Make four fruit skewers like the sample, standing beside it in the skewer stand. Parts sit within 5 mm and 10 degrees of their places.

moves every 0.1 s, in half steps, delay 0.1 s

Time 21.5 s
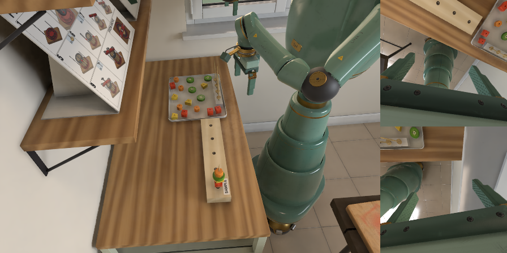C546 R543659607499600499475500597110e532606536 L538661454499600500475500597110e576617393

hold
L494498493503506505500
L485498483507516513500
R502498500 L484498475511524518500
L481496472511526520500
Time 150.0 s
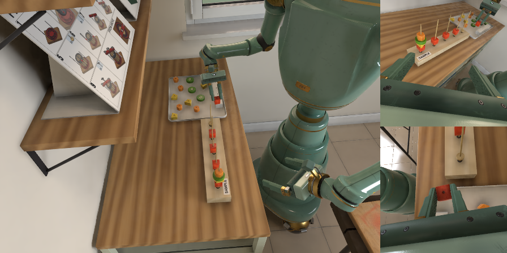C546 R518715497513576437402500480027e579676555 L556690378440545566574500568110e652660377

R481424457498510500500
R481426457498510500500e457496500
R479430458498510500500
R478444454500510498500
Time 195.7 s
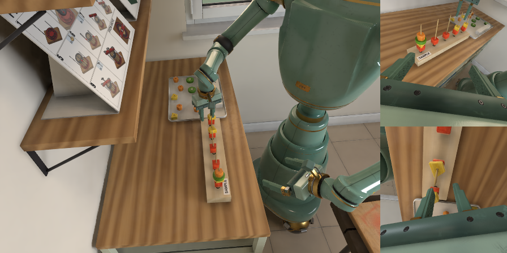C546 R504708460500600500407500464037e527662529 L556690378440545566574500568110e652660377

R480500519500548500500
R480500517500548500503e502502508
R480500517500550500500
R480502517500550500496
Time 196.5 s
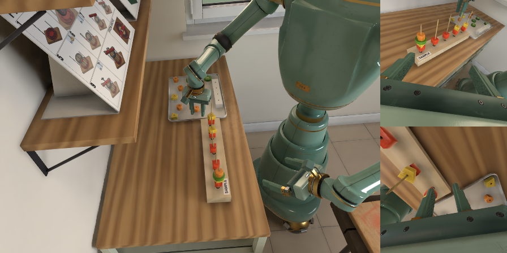C546 R494709468500600499407501536036e526661533 L556690378440545566574500568110e652660377

R484508518500548500500e506504507
R484510520500548500500
R484510520500548500500
R484510520500550500500
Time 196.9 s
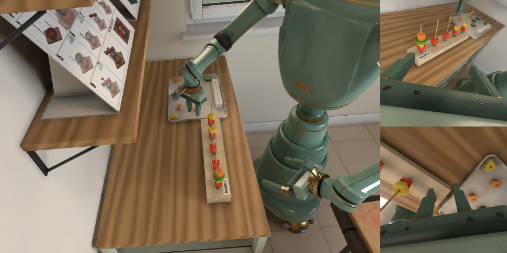C546 R490711471500600500426500567036e526662534 L556690378440545566574500568110e652660377

R484512520498548500500
R484512520498548500500
R487512522500548500500
R487512522500548502500
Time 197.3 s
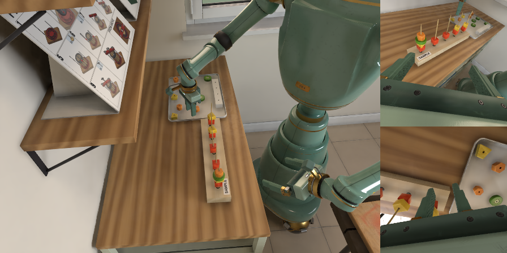C546 R487714476500600499456501590036e527662536 L556690378440545566574500568110e652660377

R486512520500548502500e509508504
R486514520500548500500
R486516520500548500500
R486516520500550500500
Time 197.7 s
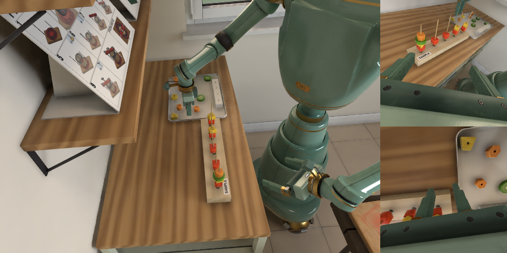C546 R484717480499600500491500600036e528663537 L556690378440545566574500568110e652660377

R486514518500550500500
R486514518500548500500
R483514516500548500500
R483514515500548502500
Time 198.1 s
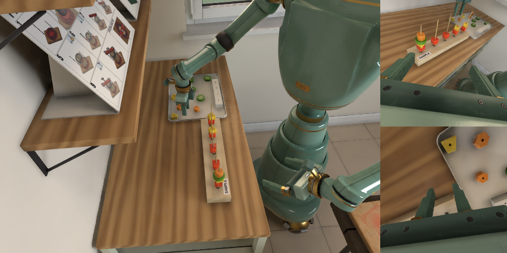C546 R480720484499600500528500596036e529664538 L556690378440545566574500568110e652660377

R483512515500548502500
R483512516500548500500
R482512517500550500500
R481514515500550502500
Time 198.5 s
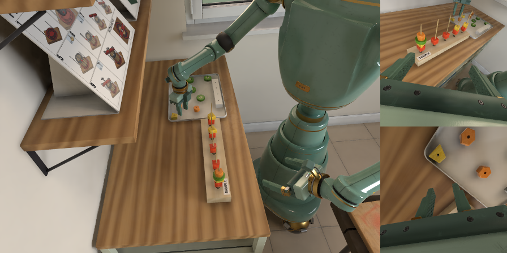C546 R476723488499600500560500580036e530664537 L556690378440545566574500568110e652660377

R481514515499548502500
R481512515498548500500
R481512515500548500500
R481512513500548502500
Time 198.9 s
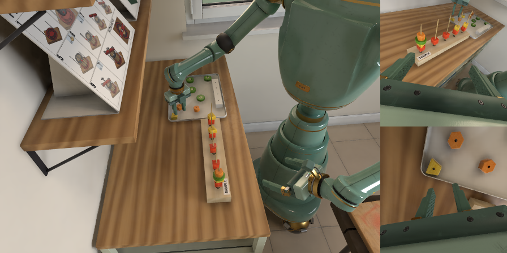C546 R472726491499600500586500552036e530664535 L556690378440545566574500568110e652660377

R481514513500548502500
R481514515500548500500
R479514515500548500500
R479512514500548502500
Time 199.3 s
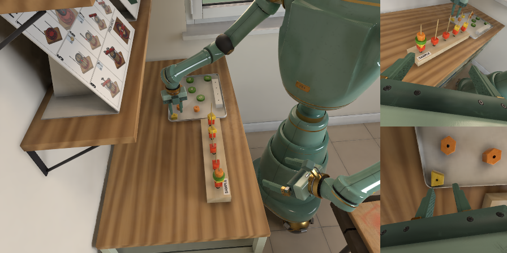C546 R468729494500600501598500517036e529664532 L556690378440545566574500568110e652660377

R486508510500536502500
R495502503
hold
hold
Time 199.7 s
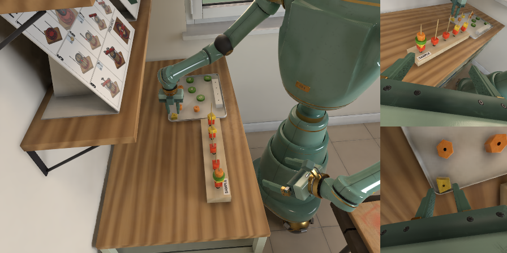C546 R465731496499600501600501492036e528663530 L556690378440545566574500568110e652660377

R502508501500500500497
R503516503
R502522501
R502522501
